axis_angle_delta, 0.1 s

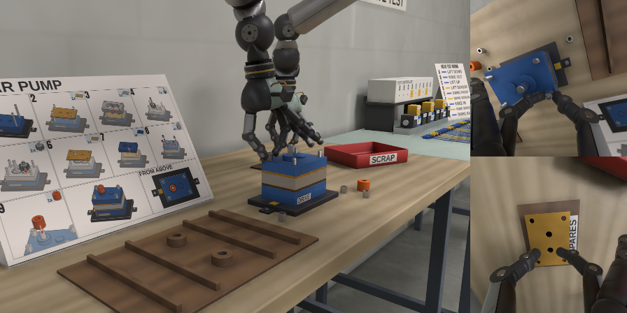R 644 -237 70, 0 1 -100, -100 1 0, 24, tips 0 -22 145, 23 103 129, 0 20 147, -23 102 129. L 478 53 114, -9 -10 -99, 41 91 -12, 9, tips 0 14 147, 23 -101 131, 0 -13 145, -23 -101 130. Base. Camera -32 738 287, 65 -73 -21, -75 -66 -1

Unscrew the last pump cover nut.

right position: 0.0 0.0 0.0; rotation: -0.87 0.48 0.08 0.1; thumb: 0.0 -0.1 0.0; index: 0.0 0.0 0.0; middle: 0.0 0.0 0.0; ring: 0.0 0.0 0.0
left position: -0.1 0.0 -0.2; rotation: 0.10 0.12 0.99 26.8; gripper: 0.0; thumb: 0.0 -0.3 -0.2; index: 0.0 -0.3 -0.3; middle: 0.0 0.8 -0.3; ring: 0.0 -0.2 -0.3
base: 0.0 0.0 0.0
